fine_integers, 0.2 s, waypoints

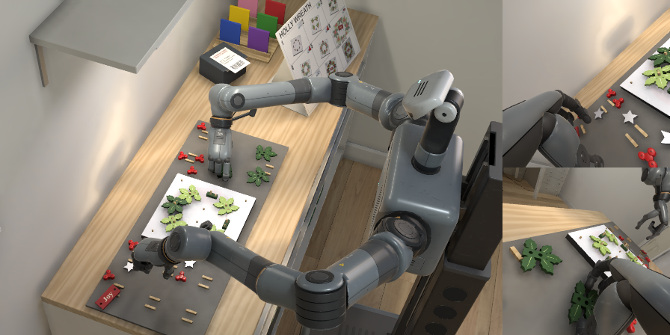R 567 -154 9, 0 0 -100, -19 98 0, 29, tips 17 15 108, 27 78 109, 6 43 74, -13 40 66. L 614 284 97, 0 0 -100, -98 20 0, 33, tips 17 -13 123, 27 -80 125, 6 -44 75, -13 -40 67. Base. Camera 241 1154 1486, 12 -67 -73, -96 -26 7
56747,-15367,938,2931,-31268,-19,2894,1686,1499,10777,2678,7760,10942,560,4326,7435,-1312,4036,6635,61362,28403,9671,-19826,24328,-33,3282,1721,-1273,12341,2658,-8025,12486,560,-4385,7470,-1313,-4048,6666,0,0,0

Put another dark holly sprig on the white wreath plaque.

56737,-15367,955,2934,-31270,-21,2520,1786,1999,10777,2678,7360,10942,560,4327,7447,-1328,4075,6580,61360,28427,9670,-19826,24327,-34,3261,1731,-1261,12340,2674,-8010,12435,560,-4383,7526,-1312,-4029,6740,1,-2,-2
